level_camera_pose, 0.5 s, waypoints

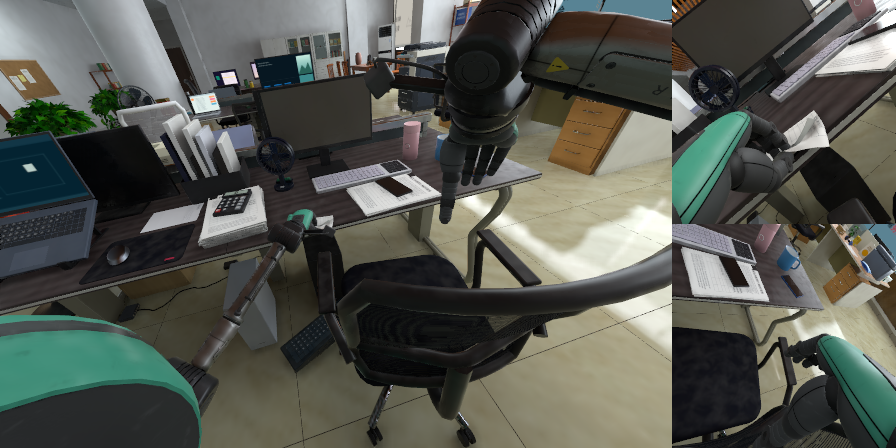R 158 198 312, 0 100 0, 51 0 86, 96, tips 15 -12 123, 21 106 124, 4 106 125, -13 107 122, -28 104 102. L -131 465 592, 6 90 44, -2 44 -90, 0, tips 21 -54 118, 21 -69 126, 4 -67 125, -13 -67 122, -28 -68 109. Camera 1222, -7 60 80, 99 12 0
R540550328500600500551500586096t500500500i500500500m500500500r500500500l500500500 L467616398506590544498544410000t500500500i500500500m500500500r500500500l500500500

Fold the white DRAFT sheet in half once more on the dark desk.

L467615399504600507495507400000t501496498i500503500m500501500
